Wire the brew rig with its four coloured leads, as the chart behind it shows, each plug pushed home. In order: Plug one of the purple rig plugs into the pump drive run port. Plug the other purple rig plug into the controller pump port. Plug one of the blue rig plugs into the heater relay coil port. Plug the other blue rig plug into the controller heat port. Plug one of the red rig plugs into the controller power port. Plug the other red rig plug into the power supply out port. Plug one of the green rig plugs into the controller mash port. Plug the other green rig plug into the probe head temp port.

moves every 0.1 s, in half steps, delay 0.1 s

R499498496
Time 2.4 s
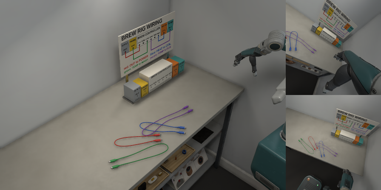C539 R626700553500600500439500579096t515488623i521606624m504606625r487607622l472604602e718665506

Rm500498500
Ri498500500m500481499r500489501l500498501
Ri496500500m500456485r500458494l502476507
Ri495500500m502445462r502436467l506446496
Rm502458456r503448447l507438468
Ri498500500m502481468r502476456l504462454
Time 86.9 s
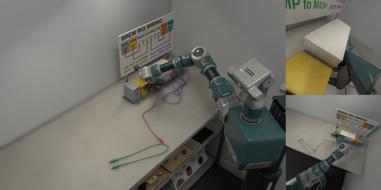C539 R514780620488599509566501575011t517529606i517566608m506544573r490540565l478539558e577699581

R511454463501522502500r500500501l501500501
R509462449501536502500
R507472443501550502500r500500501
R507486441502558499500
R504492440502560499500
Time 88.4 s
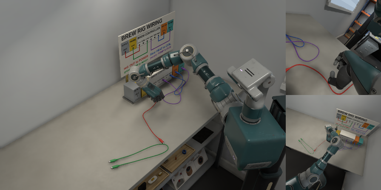C539 R516772581508598518589501455010t517529606i517566608m506544574r490540566l479539559e561691572

R503502442500558500500
R505502442500558500500
R503502442499558498500
R501502443499560498500
R501502443500560500500
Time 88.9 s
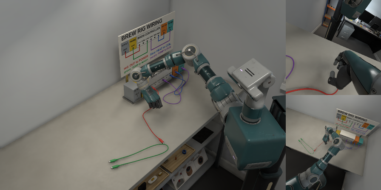C539 R517773566518598512556500417010t517529606i517566608m506544574r490540566l479539559e563692574

R505500442500558500500
R507498443499558498500
R506498444501558497500e551526524
R503500442499560498500e553528523
R503500442500558500500
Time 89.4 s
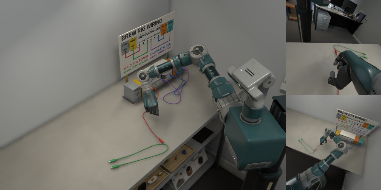C539 R517773551523597501502501400010t517529606i517566608m506544574r490540566l479539559e577697580

R503502442500558500500
R502504441499558498500
R503506442497560499500
R504506444497560499500
R502510447500558500500
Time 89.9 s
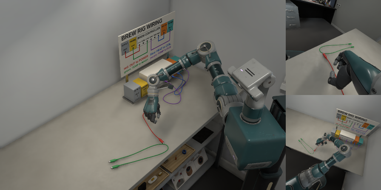C539 R517774536522597488453500412010t517529606i517565608m506544574r490540566l479539559e585689580

R502514447500558500500
R502520447498554501500
R503524449498548501500
R503524457500532500500
R504520465500518500500
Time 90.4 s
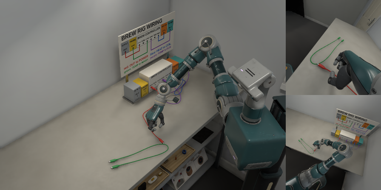C539 R517779524517596480421500438011t517529606i517565608m506544574r490540566l479539559e584681577

R504510478
hold
hold
hold
R501500497
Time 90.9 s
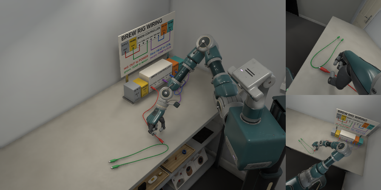C539 R518781520516596479419500442010t517529606i517565608m506544574r490540566l479539559e581680575

R505506494
R514518483501502502500
R521532474
R521544474500502500500
R515548481500502500500
R509542489
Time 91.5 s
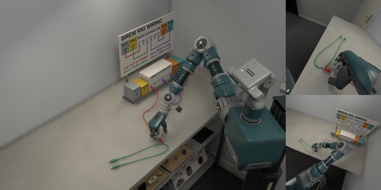C539 R521787517515597479418500443010t517529606i517565608m506544574r490540566l479539559e578682576

R505528494
R501512497
hold
hold
hold
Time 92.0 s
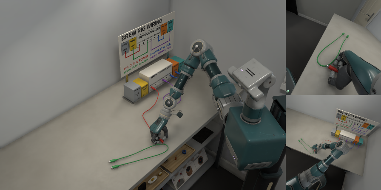C539 R522793516515597479418500443010t517529606i517565608m506544574r490540566l479539559e575686576

Rt500504500i500496500
Ri500495500
hold
Rt500503500i501495500
Ri501495500
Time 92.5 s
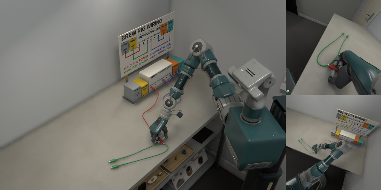C539 R521793516514597479418500443004t518533606i518561608m506544574r490540566l479539559e575686576

hold
R504502499t500499500i500499499
Rt501505498i501495497m500500498r500501498l500500498
Rt501510495i502490494m500500497r500500497
Rt501512494i502489493m500500497l501500497
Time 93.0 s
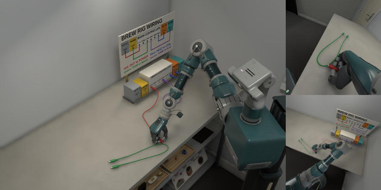C539 R522793516514597479418500443001t518535605i519557607m506544573r490540564l479539558e575687577

R501498497i502488494m500500497r500500497
R501492497t501509496i501491496m500500497r500500497l501501497
R501482497t501504499i501494499m500500497
R502472499i500495498m500500497r500500497l500500498
R502466499m500500497l500500498
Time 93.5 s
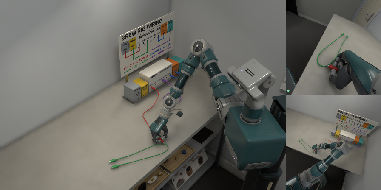C539 R522791516515597479418500443001t518535605i519557608m506544568r490540561l479540555e575685576

R502462499m500500497r500501497l500500498
R501462497
R501466497m500500497r500501498l500501498
R504476499
R502486499
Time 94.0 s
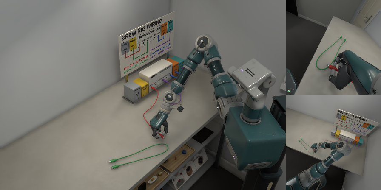C539 R522782516515597479418500443001t518535606i519557608m506544564r490541557l478541551e580678574

Rm500501499r499501499l500501499
hold
hold
Rr500502499
hold
R503500497
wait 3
R495498512500488500500
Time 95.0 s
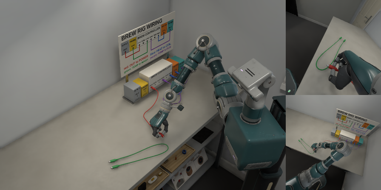C539 R522782516515597479418500443001t518535606i519557608m506545563r490543556l478542550e580677574

R491496526500474500500e519538521
R488496535500460500500e517554528
R490498535500450500500
R490498535500444500500
R492498534502442499500
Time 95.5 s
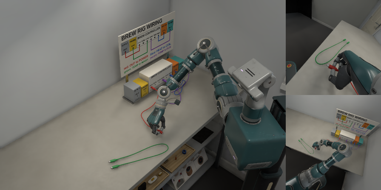C539 R519781523520597484438500421001t518535606i519557608m506545563r490543556l478542550e582689579

R494496533503442501500
R494498533500442500500
R494498535500444500500
R495498537502444499500t501506497i501493496
R494494533502444499500t501505498i500494497
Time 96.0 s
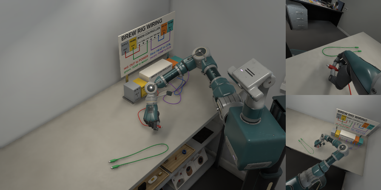C539 R517781533525597496484500401001t518535606i519557608m506545563r490543556l478542550e575701581

R493494531500442500500
R491494532498442501500
R494494533500442500500
R494494533500444500500
R494496533500444500500
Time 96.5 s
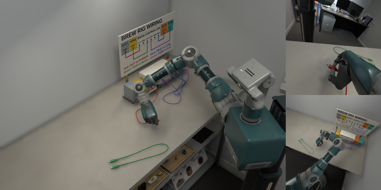C539 R515780542524597507529500404002t518534606i518557608m506545563r490543556l478542550e562695574

R494496533500444500500
R494496533503442501500
R494496533501442502500
R494496533500442500500t501506497
R494498535500444500500t501505498e478500484
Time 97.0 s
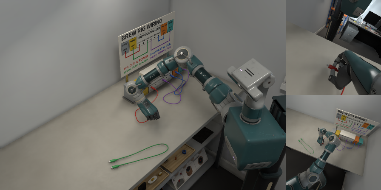C539 R513780551517597517571500430002t518534606i518557608m506545563r490543556l478542550e552692567

R494498533502444499500e483500486
R496498535502444499500
R498498534501442502500
R499498536501442502500
R499500538500442500500
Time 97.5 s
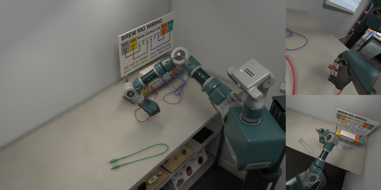C539 R510779561505597523598500478002t518534606i518557608m506545563r490543556l478542550e549690565

R497500539502444499500
R499500536500444500500
R499502536500444500500t500507497i501493496
R501504537500444500500t500506497i501494496e525504519
R499504538501444502500
